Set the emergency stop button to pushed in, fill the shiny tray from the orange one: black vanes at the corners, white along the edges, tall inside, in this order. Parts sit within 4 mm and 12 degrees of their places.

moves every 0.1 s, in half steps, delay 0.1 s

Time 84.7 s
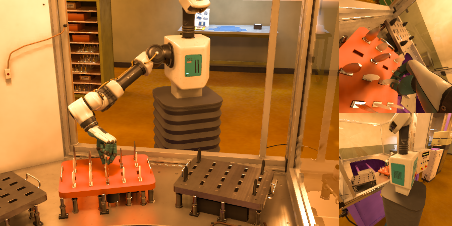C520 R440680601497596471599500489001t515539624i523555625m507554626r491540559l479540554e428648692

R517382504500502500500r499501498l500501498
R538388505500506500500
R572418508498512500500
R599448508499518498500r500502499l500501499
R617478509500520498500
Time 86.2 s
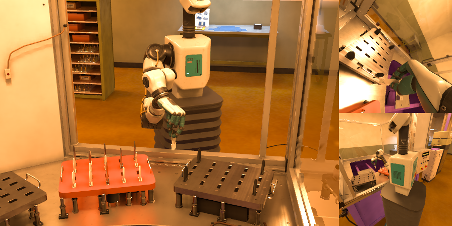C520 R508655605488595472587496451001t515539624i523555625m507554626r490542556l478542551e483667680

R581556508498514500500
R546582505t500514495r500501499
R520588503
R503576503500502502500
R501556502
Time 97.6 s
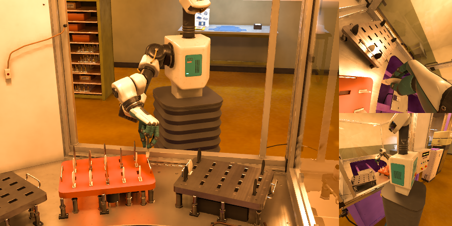C520 R484658588492595471595498468002t515539624i523555626m506556625r490542556l478542551e463655673

R617496484500512500500
R619494485498512500500
R619496485498510500500
R620496483498510500500
R620496483498512500500
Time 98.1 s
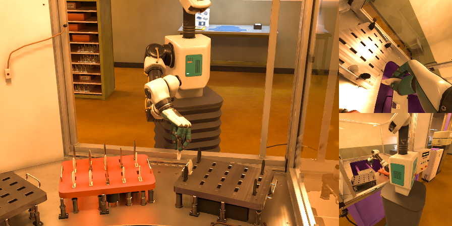C520 R513658584490595471591497459002t515539624i523555626m506556625r490542556l478542551e492655670

R618494482498512500500
R617496484498512500500
R617496484498512500500
R617500484498512500500
R614506483498512500500
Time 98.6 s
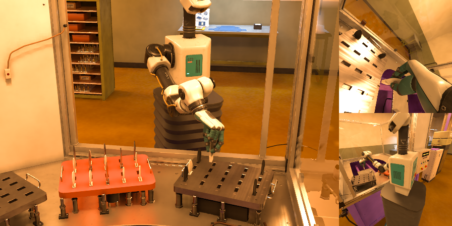C520 R542658579488595473587497450002t515539624i523555626m506556625r490542556l478542551e515647672

R596530487498510500500
R575556490499508498500
R543580494
R519588499
R503580503
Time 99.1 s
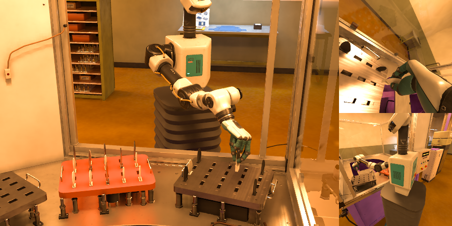C520 R563668575486595473583496444002t515539624i523555626m506556625r490542556l478542551e525639673

R500558502498500500500
R500530502
R499510504
hold
hold
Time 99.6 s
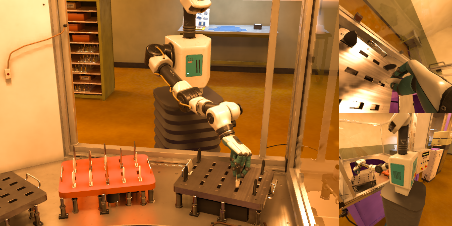C520 R563681575487595473583495444002t515539624i523555626m506556625r490542556l478542551e525643675

R501496502i498491496m500494497r500501500
hold
hold
R500504500504502499500
R497512497509504498500
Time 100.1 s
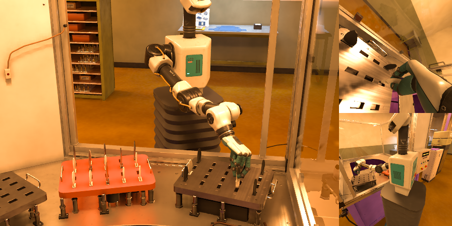C520 R563681575487595473583495444002t515539624i523555625m507556625r490543556l478542551e525643675

R497516495508504500500
R499512498
R500510500
R500508500
R502506500
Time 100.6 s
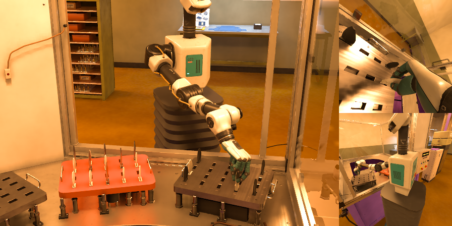C520 R563685574486596477581498442002t515539624i523555625m507556625r490543556l478542551e524639672

R501506502
hold
hold
R501494502500500500500
R503486505
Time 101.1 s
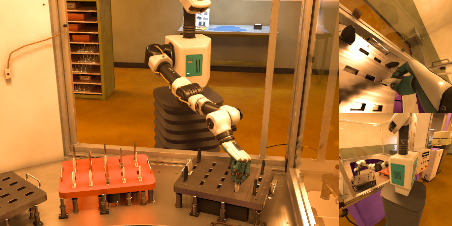C520 R563685573487596477581497442002t515538624i523555625m507555625r490543556l478542551e524637672

R502482509
R503482513
hold
hold
hold
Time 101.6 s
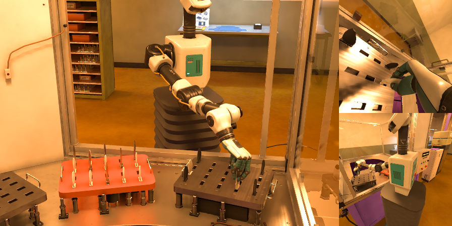C520 R563683575487596477581497442002t515539624i523555625m507556625r490543556l478542551e524640673

hold
hold
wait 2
R500494502
hold
hold
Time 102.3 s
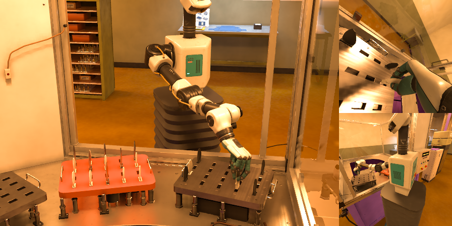C520 R563683575487596477581497442002t515539625i523555625m507556625r490543556l478542551e524640673

hold
R501496504497502503500
R501498504496504507500
R501504502497502505500
R502508500
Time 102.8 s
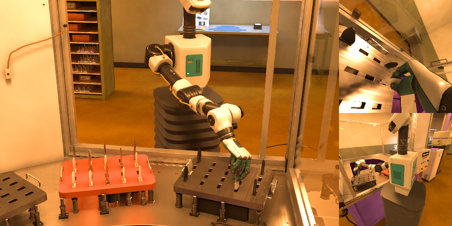C520 R563683574484596476580499441002t515539625i523555625m507556625r490543556l478542551e525640674

R500510498
R500508498
R500506500
R501506504
R501506504
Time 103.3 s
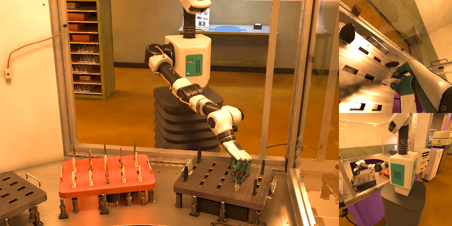C520 R563685573484595475581498441002t515539624i523555625m507556625r490543556l478542551e525638673

hold
R500506502
Rt503515495m499494498
Ri499492498
R501500504
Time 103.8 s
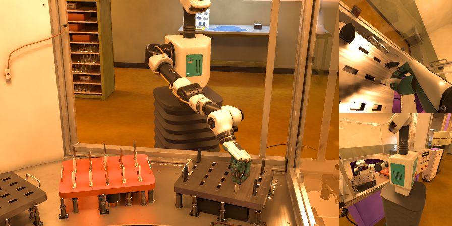C520 R563685573484595475581498441002t515538625i523555625m506556625r490543556l478542551e525638672

R501490502500500500500
R503484505
R501484511
R502486515
hold
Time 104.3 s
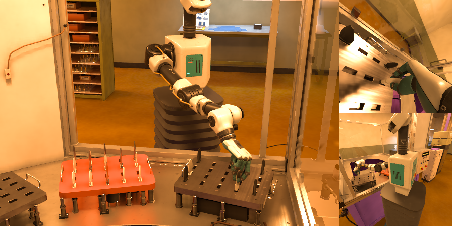C520 R563684574484595475581498441002t516539625i524555626m506556626r490543556l478542551e525639673

hold
hold
hold
R498498501499498496500
R496498501498494493500
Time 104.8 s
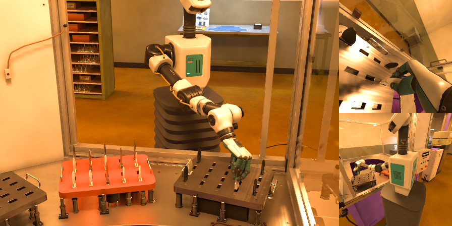C520 R563683574484595475581498441002t516539625i524555626m506556626r490543556l478542551e525641674

R496502499500496494500
R500506498
R500508498
R500508498
R500506500
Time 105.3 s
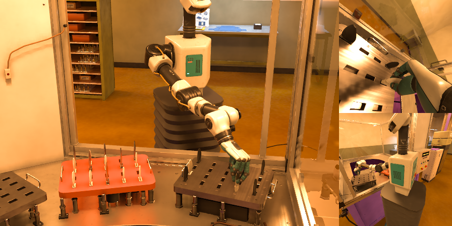C520 R563685573488596474582495443002t516539625i524555626m506556626r490543556l478542551e524641673

R501504502
R501500504
hold
hold
hold
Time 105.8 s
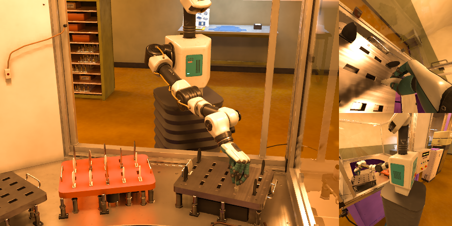C520 R562687573488596474582495443002t516539625i524555626m506556626r490543556l478542551e523641673

R501508504
R501518504
R501520504
R501510502
R501502502498498500500
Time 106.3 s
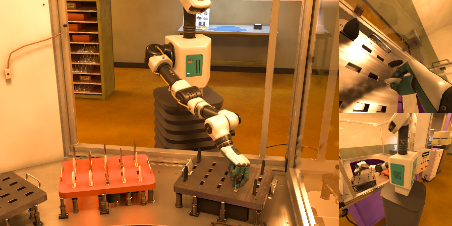C520 R563690573488596474582495443002t516539625i524555626m506556626r490543556l478542551e523641673

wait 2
Rt502514495i498491496
hold
R501500502t501507498i499496499m500497499
R501496502t500501500i500500501m500501500
R502494500t500498500i500502500m500502500
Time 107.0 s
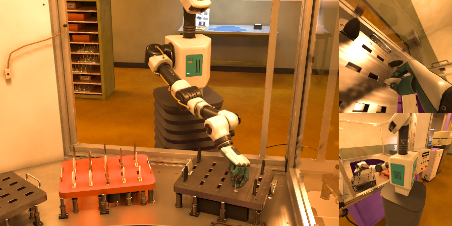C520 R563690573488596474582494443002t516538625i524555626m506556626r490543556l478542551e523641673

R504494501t500496500i500504500m500504500
R504484501t500490500i501511499m500510500r500499502l500499501
R503466503498500500500t500487499i499513499m500510500r500500504l501497503
R501436504t500492499i499509499r500498506l500499504
R499410506i499503500r500499503l500499503
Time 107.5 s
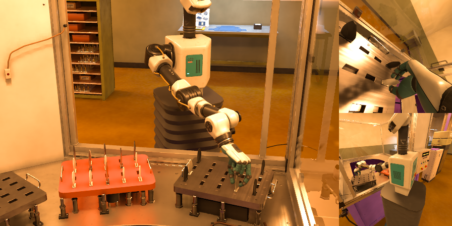C520 R563686573489596473582494443024t516527625i524567625m506566626r490543559l479540552e523640673

R477404509500498500500r500497504l500499506
R443422513501492502500t499501500r500498503
R409454516501488502500
R394478519501486502500r500500502
R387494521501484502500
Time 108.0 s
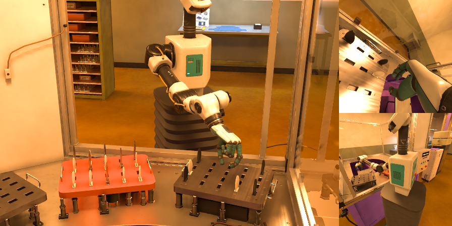C520 R551669575489596472585494448026t515526624i524568626m506568626r490539564l478539559e520644673

R385498523501484502500
R383498522501484502500r500501501
R385498523501484502500
R385498521501484502500
R385498521501484502500
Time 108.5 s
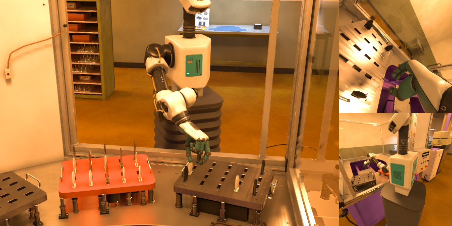C520 R523669579491595471591496460026t515526624i524568626m506568626r490540566l478539559e501655672

R385498521501484502500
R387496521501484502500
R387498523501484502500
R387496523500484500500
R387498521500486500500
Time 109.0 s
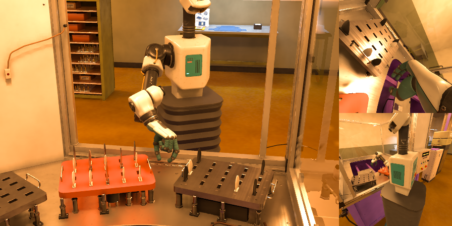C520 R495669584493595471596498473026t515526624i524568626m506568626r490540566l478539559e476657672

R385496521501486502500
R387496521501486502500
R389496522501484502500
R402496519500486502500
R426496514500490502500
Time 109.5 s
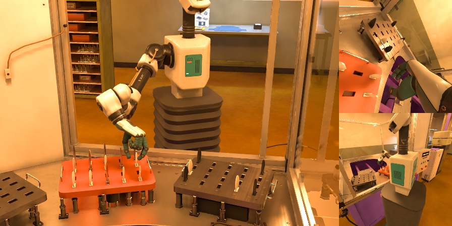C520 R467669588496595470599500485026t515526624i524568626m506568626r490540566l478539559e452652676

R456496510500494500500
R482496506
hold
hold
R501518502t500504501i500494500m500494500
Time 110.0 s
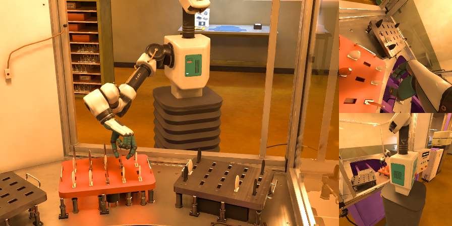C520 R458669589497595470599500489026t515526624i524568626m506568626r490540566l478539559e446648677

R501544504
R501578504t500504500i500494499m500494499
R503592503t500506500i500494500m500494500
R503584503t500506500i500495500m500494500
R503554503t500505500i500495500m500495500
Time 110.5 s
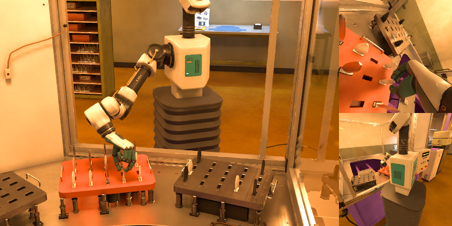C520 R458685590497596471599500489012t515532625i524560626m506560626r490540566l478539559e447653680

R501524502t500506500i500494500m500494500
Rt500506500i500494500m500494500
Rt500501500i500494500m500499500
R501496504t501507498i499498499m500498498
Rt502513495i498497497m499495496r500500497l501501498
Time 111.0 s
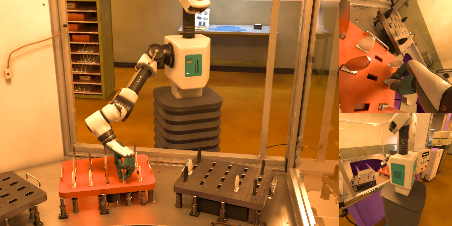C520 R459690589497595470599500489004t515535626i525553627m506555626r490540566l478539559e448655681

Rt502517493i498495497m499493496
Rt502515494i498494497l501501497
Rt502515495i498491497m500492497r500500497
Rl500500498
Rr499500497l500500498
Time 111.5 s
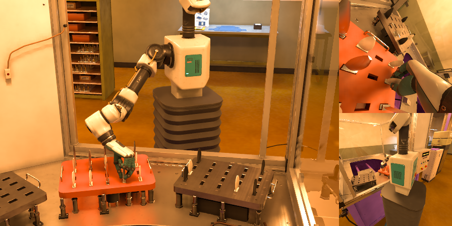C520 R458690589497595470599500489002t515538624i524554626m506554625r491541562l479540556e448655681

R501490502
R501482502i498492497r500500497l500501498
R501464502
R501444504
R503414505r500501498l500501498
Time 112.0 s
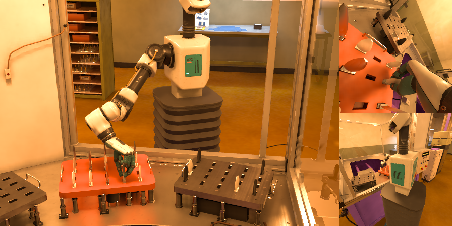C520 R458687589497595470599500489002t515538625i524554626m507554626r490540558l479541553e447655680

R505390503
R522380503500504500500
R543386502500508500500r499501499l500500499
R578420501500514500500
R606452498500518498500
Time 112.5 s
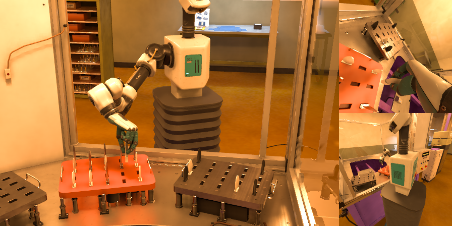C520 R464662590496595470599500485002t515538625i524554626m507554626r490542556l478542551e447648676

R624480498500522498500
R626490499499524498500
R628496499499524498500
R628496499499524498500
R626496499498524500500
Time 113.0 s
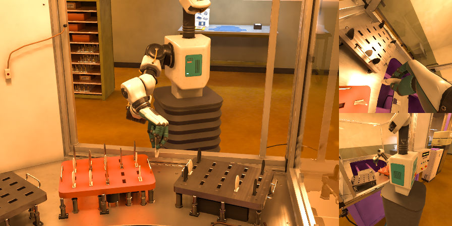C520 R493658588492595471594498467002t515538625i524554626m507554626r490542556l478542551e468656673

R626496499498524500500
R628498499498524500500
R622504500498522500500
R610526499498520500500
R587552499498516500500
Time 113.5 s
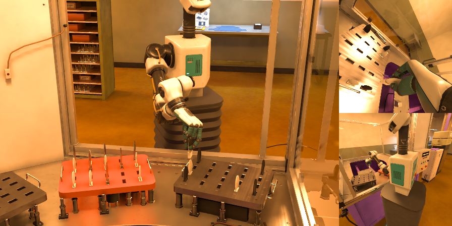C520 R523659588487595473586497449002t515538625i524554626m507554626r490542556l478542551e500658674

R553578501498510500500
R522588501498506500500
R505582503
R501560504
R501532504
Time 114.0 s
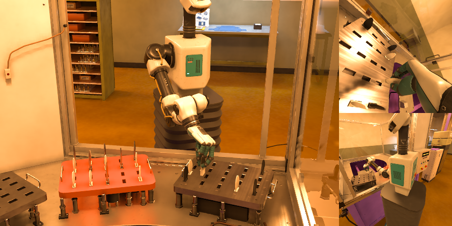C520 R532678587486595473582496443002t515538625i524554626m507554626r490542556l478542551e510664682

hold
hold
hold
Rt501515495i499493497m499492496r500501499
R500500500498498500500
R500508500498496501500
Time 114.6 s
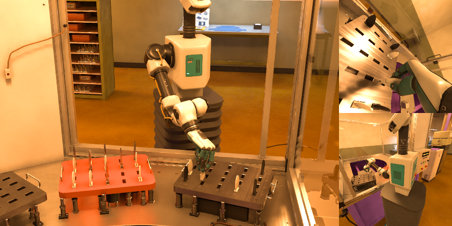C520 R532681587486595473582496443002t515538625i524554626m506554626r490542556l478542551e509666684

R500514498497496503500
R500514498
R502510499
R502508499
R502506499
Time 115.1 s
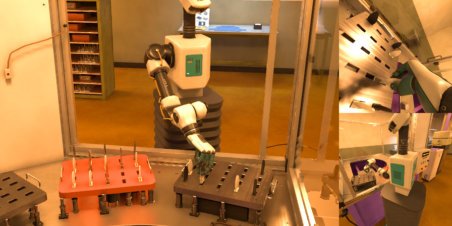C520 R532685586485595471583496445002t515538625i524554625m506554626r490543556l478542551e508667684

R500506500
hold
hold
hold
R501508504
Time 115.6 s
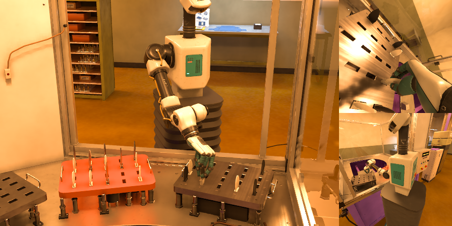C520 R532686586485595471583496445002t515538625i524554625m506554626r490543556l478542551e508667684

R501518504
R501520504
R501510502
hold
hold
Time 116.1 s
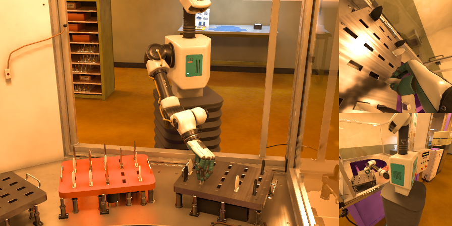C520 R532690586485595471583496445002t515538625i524554625m506554626r490543556l478542551e508668685

hold
Rt500508498i499496499m500496498
R504496501t500501500i500499500m500499500
R504494501t500498500i500502500m500502500
R504490501t500496500i500504500m500504500
R502476500t500490499i500511500m500512499r500499502l500499501
R501454502t500489499i500512499m500512499r500498506l501497503
